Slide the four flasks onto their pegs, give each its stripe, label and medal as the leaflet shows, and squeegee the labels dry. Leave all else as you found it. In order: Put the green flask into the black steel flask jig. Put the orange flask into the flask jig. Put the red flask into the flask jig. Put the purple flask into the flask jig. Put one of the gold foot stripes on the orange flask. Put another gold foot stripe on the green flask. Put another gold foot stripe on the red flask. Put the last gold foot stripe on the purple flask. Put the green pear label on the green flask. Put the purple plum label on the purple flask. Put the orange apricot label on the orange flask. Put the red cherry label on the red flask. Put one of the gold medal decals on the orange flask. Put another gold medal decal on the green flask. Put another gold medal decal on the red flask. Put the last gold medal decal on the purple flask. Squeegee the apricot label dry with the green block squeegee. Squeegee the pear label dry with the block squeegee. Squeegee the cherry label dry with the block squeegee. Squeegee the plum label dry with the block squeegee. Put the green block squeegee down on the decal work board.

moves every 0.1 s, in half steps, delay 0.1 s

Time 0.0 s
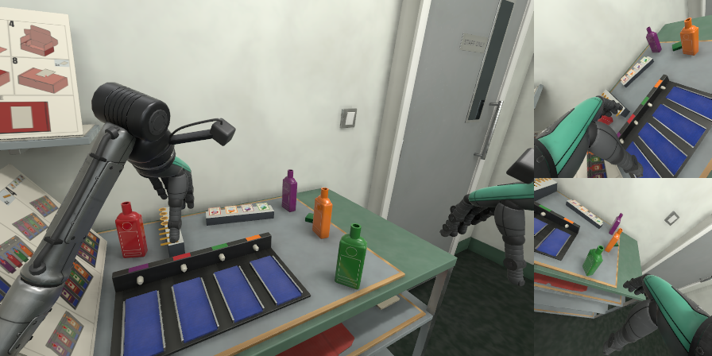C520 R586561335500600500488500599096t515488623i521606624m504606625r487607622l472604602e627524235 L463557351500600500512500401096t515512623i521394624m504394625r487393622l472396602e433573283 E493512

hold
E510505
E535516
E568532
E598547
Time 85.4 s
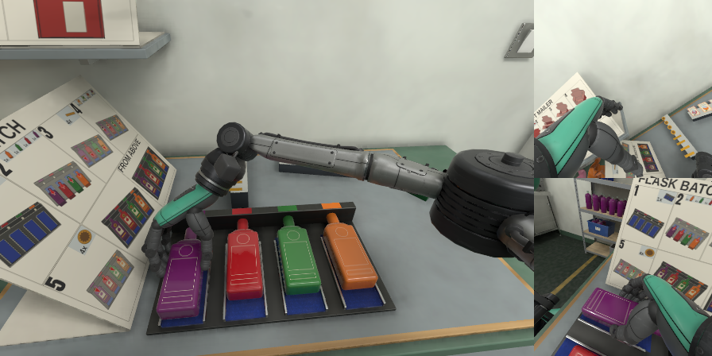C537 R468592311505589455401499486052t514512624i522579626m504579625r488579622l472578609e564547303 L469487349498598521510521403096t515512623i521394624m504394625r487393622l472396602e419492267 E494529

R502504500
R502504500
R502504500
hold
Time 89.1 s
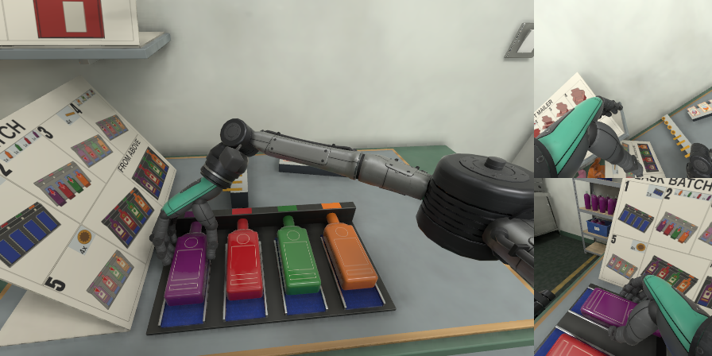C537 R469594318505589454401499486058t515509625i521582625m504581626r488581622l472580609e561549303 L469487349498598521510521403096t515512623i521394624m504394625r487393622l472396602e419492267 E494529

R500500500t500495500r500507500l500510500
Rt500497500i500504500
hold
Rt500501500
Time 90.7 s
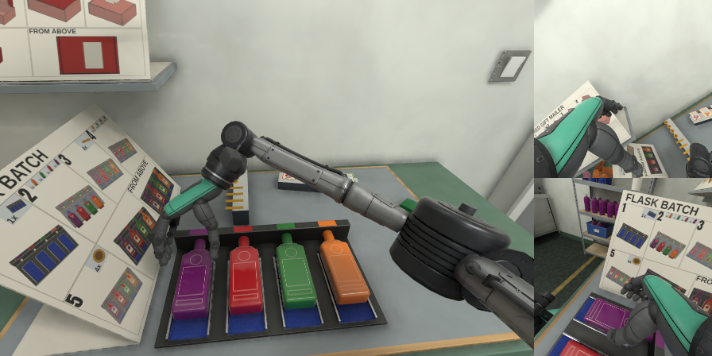C534 R468592323506589455401499486068t515505625i521588626m504588625r488589622l472591609e556562302 L469485352498597522510522403096t515512623i521394624m504394625r487393622l472396602e423501278 E494529

R500464500e480480480 L500466504e516478508
R500464500e478480480 L500464502e520480510
R500470498500500500500e476482478 L500472502498500500500e518488512
R500486500498500500500e478492480 L500488504e514500514
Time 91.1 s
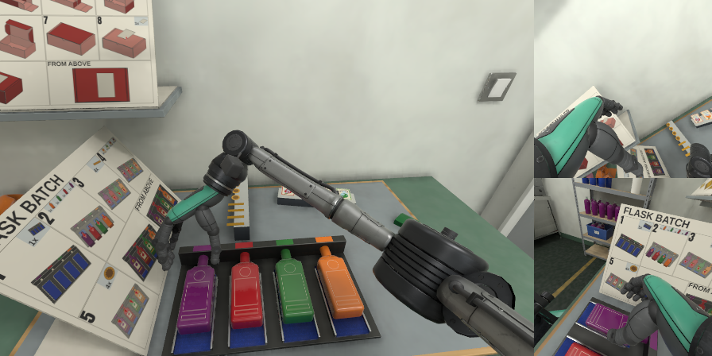C532 R468594326506589455401499486068t515505625i521588626m504588625r488589622l472591609e551567301 L468487356498598522510522403096t515512623i521394624m504394625r487393622l472396602e426506283 E494529

R500498500e486502488 L500500504e508508510
Le506508506
hold
hold
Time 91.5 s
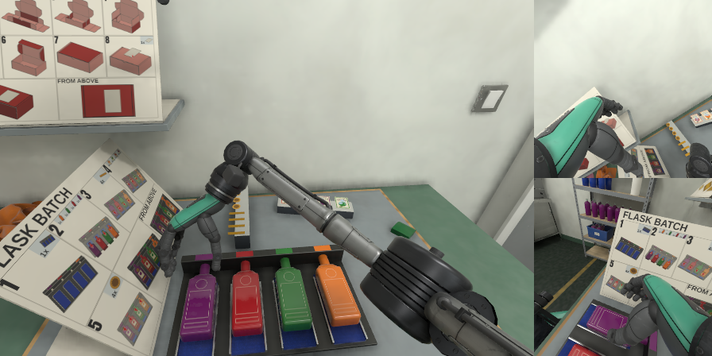C532 R468597327506588454401499486068t515505625i521588626m504588625r488589622l472591609e548571300 L468491359498598521510521403096t515512623i521394624m504394625r487393622l472396602e428511287 E494529

hold
R500498498t500499500i499502500m500498500
Rt500495500i498507500m500484494r500490498l501497501
Rt500489500i496512500m501467479r500470487l503475501
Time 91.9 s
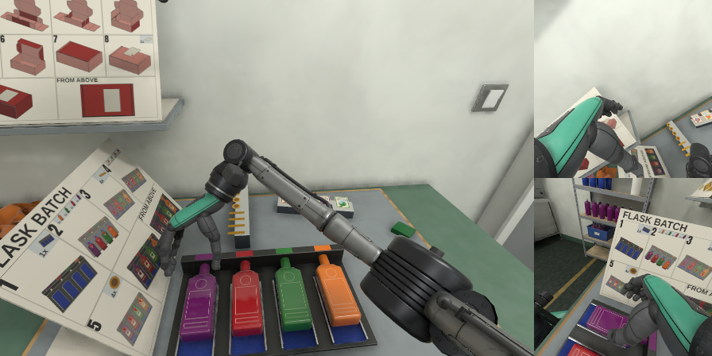C532 R468597327506589454401499486068t515505625i521589626m504588625r488589622l472591609e548571300 L468490358498598521510521403096t515512623i521394624m504394625r487393622l472396602e428511286 E494529

Rt500485499i495514499m502463462r502456465l507452485
Rt500488498i496510498m502473461r503463454l506453460
Rr502482463l503476452
Rr501496482l500496469
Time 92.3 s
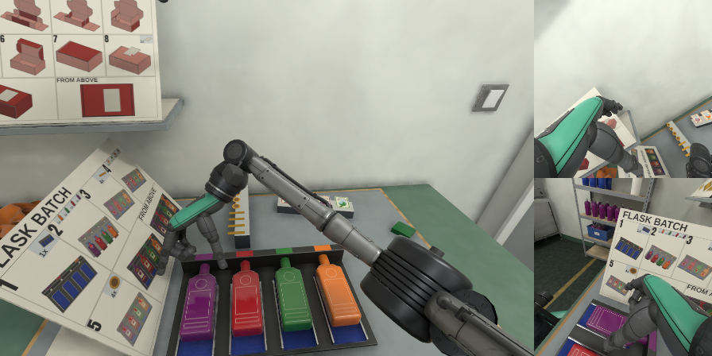C532 R468597327506589454401499486071t515490624i516604624m505547589r489544589l479543594e548571299 L468490358498598521510521403096t515512623i521394624m504394625r487393622l472396602e428511286 E494529

Rm500499494l500503489
Rm500500495r500500498l500501497
Rr500500495l500500497
hold
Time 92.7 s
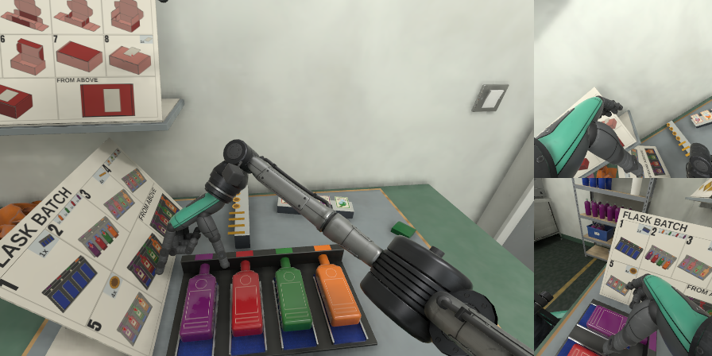C532 R468597327506589454401499486072t515488623i515606624m506544576r490540571l479539562e548571300 L468490358498598521510521403096t515512623i521394624m504394625r487393622l472396602e428511286 E494529

hold
hold
hold
R502500506502506498500t500509501i500497501
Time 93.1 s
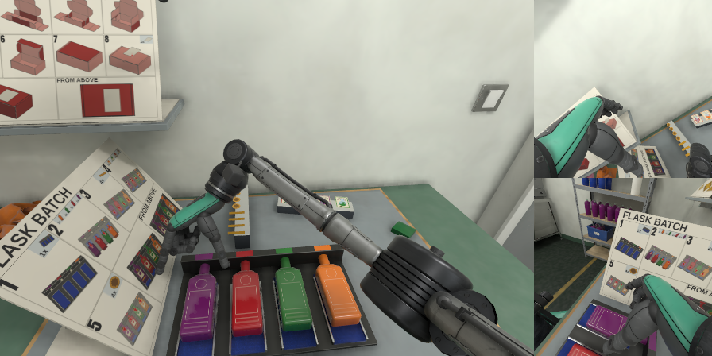C532 R468597327506589454401499486072t515488623i515606624m506544574r490540566l478539560e548571300 L468490358498598521510521403096t515512623i521394624m504394625r487393622l472396602e428511286 E494529

R504500512504514498500t500515502i500491502
R506500516504518496500t500515499i500489501
R508498520506522496500t500513493i500488500
R510498524508526494500t500512485i500489493
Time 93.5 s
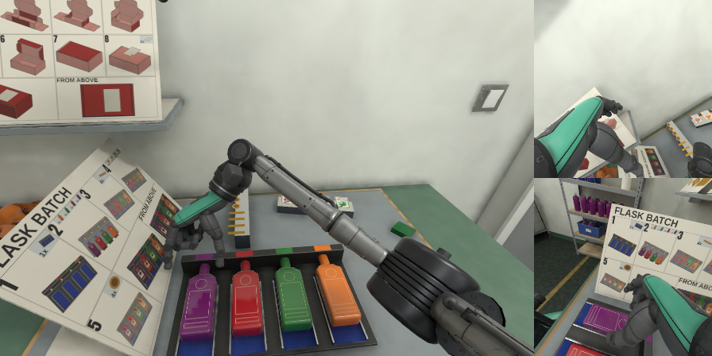C532 R468597330503590456400502497051t515503624i515595625m506544574r490540566l478539560e550572300 L468490358498598521510521403096t515512623i521394624m504394625r487393622l472396602e428511286 E494529

R512500524508528494500t501510485i500487486
R512502524508530494500t501509489i501488484
R510502524508530494500t501512495i501490489
R510502526506530494500t501510498i501490495
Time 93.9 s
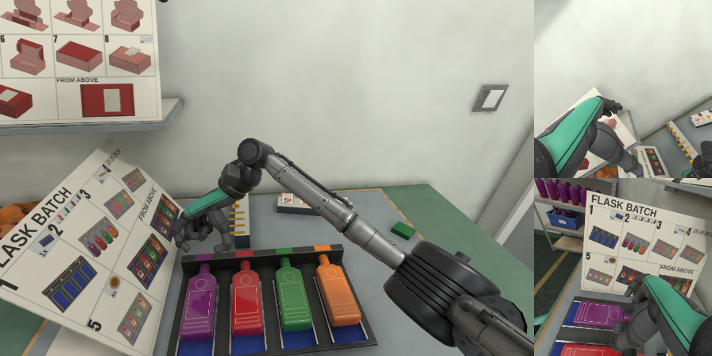C532 R471598336498592461402506519029t516517608i516578610m506544574r490540566l478539560e556573299 L468490358498598521510521403096t515512623i521394624m504394625r487393622l472396602e428511286 E494529

R512502526506530494500t501511499i501491499
R510502526508528494500t501505500i501495500
R510500524510528494500t500499499i501497498m500500499r500501499l501500499
R510500524508530494500t499493500i500498500m501500500r500501500
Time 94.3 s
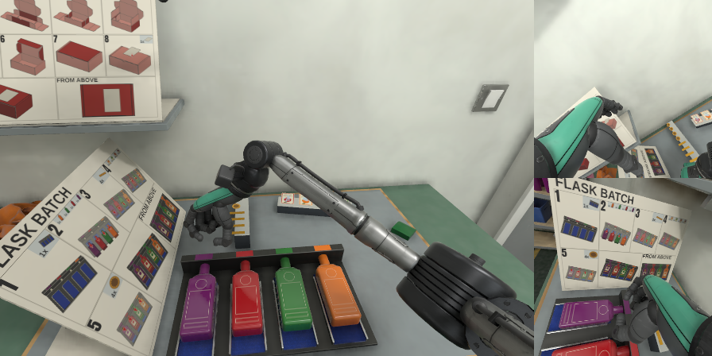C532 R473598342494594467409509540014t517528607i517569608m506544574r490540566l478539560e560573299 L468490358498598521510521403096t515512623i521394624m504394625r487393622l472396602e428511286 E494529

R510502526508530494500t500499500i500495500
R510502526508530494500t500502500i500496501m500500501
R508500526508530494500t501504500l500500501
R510502526508528492500t501504500
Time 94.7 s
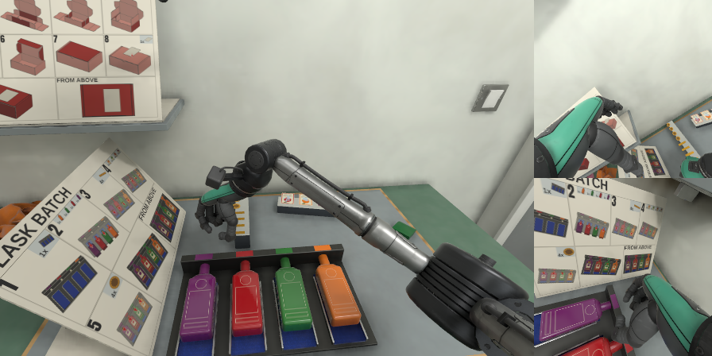C532 R475599348492596474421510561013t517526606i518565608m506543574r490540566l479539559e563574299 L468490358498598521510521403096t515512623i521394624m504394625r487393622l472396602e428511286 E494529

R510502526508528492500t501504499i501495498m500500499r500500499l500500499
R510502526508530494500t501508497i502491496m500500497r500500497l500500497
R508502524508530494500t500501500i500501500m500501500r500499500l500501500
R508502524508530494500m500500501r500500501l500500501
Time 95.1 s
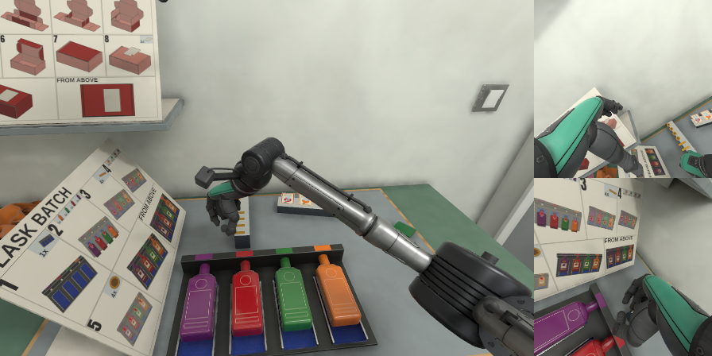C532 R477599354492598481437509577004t518532605i519558605m506543573r490540564l479539558e564573299 L468490358498598521510521403096t515512623i521394624m504394625r487393622l472396602e428511286 E494529

R506502526508530494500
R508502526508530492500
R510502526508528492500e492488506
R508500526508528494500e492488506
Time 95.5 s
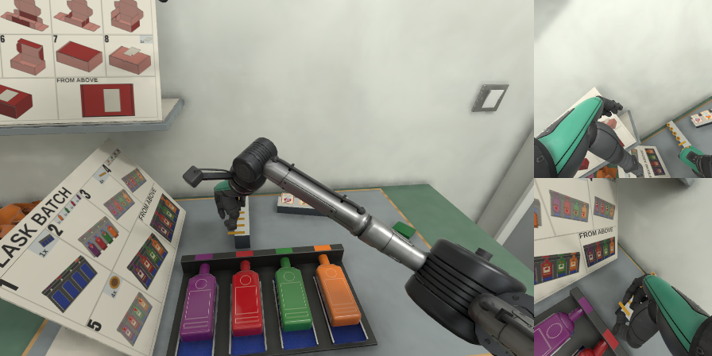C532 R479600360493599488456508590009t518530606i518564607m506544574r490540566l479539559e563572300 L468490358498598521510521403096t515512623i521394624m504394625r487393622l472396602e428511286 E494529

R508500526508530494500
R508502524508530492500
R506502524508528492500
R506508522508526494500
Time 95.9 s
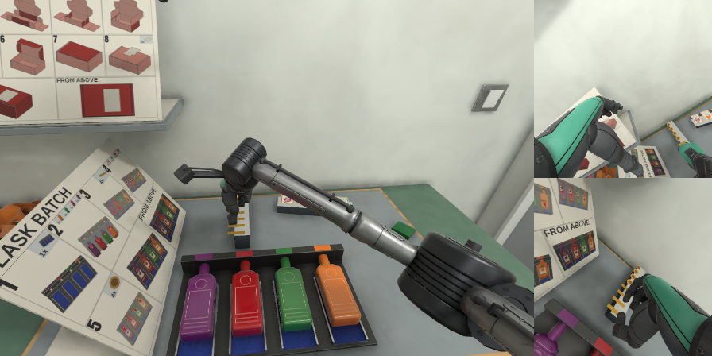C532 R480601366497600495477504597009t518530606i518564607m506544574r490540566l479539559e560570301 L468490358498598521510521403096t515512623i521394624m504394625r487393622l472396602e428511286 E494529

R506518518506522494500
R506530512504514496500
R504538504
R502538500
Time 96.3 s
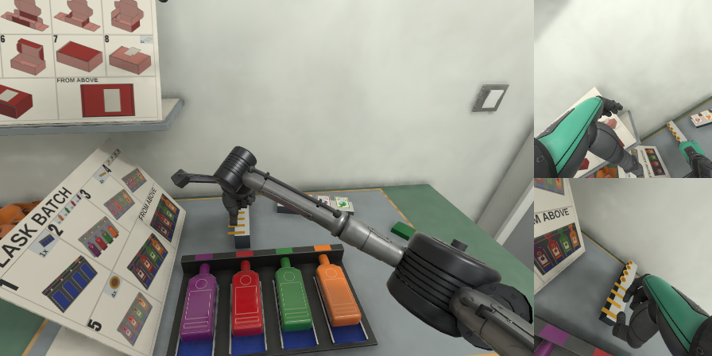C532 R482605370499600499491501600009t518530606i518564607m506544574r490540566l479539559e556570301 L468490358498598521510521403096t515512623i521394624m504394625r487393622l472396602e428511286 E494529

R500530500
R500516500
R500504500
R500500500
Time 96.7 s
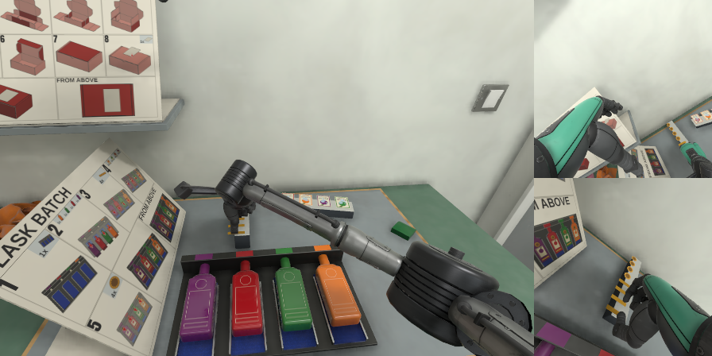C532 R482611370499600499491501600009t518530606i518564607m506544574r490540566l479539559e556573299 L468490358498598521510521403096t515512623i521394624m504394625r487393622l472396602e428511286 E494529

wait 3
R502502500t500501500i500499500
R504508500t500504499i500497499m500500499r500500499l500500499
R504512500t500501500i500499500m500500501r499500500l501500500
R504514502t500503499i500497499m500500499r500500499l500500499
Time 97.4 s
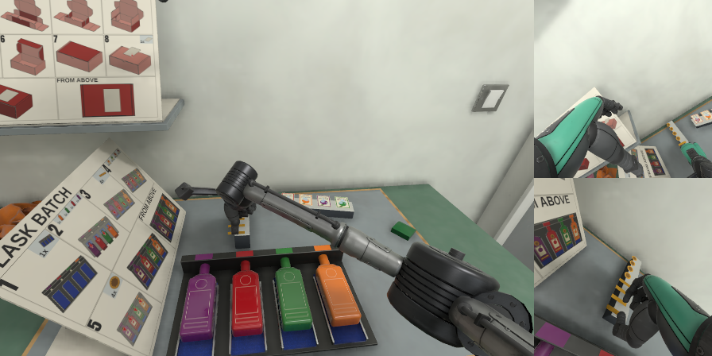C532 R482612370499600499491500600008t518531606i518563607m506543574r490540566l479539559e557573299 L468490358498598521510521403096t515512623i521394624m504394625r487393622l472396602e428511286 E494529

R504514502t500500501i500499501m500500501r500500501l500500501
R502516502t500501500i500498500m500500499r501500500
R502514500t500499501i500500501m500500501r500500501
R502512500
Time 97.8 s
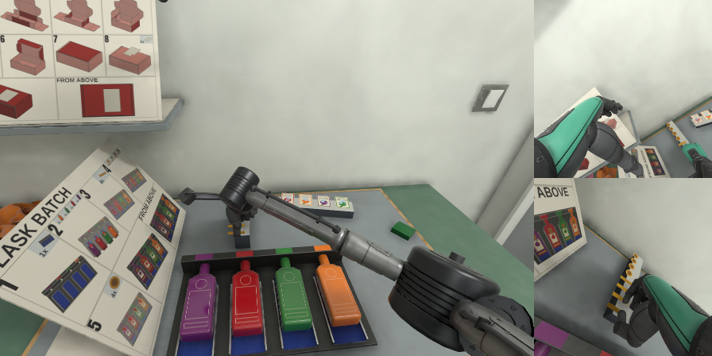C532 R483615370499600499491500600005t518533606i518562608m506543574r490540566l478539560e557574299 L468490358498598521510521403096t515512623i521394624m504394625r487393622l472396602e428511286 E494529

R504510500
R502508500
hold
hold
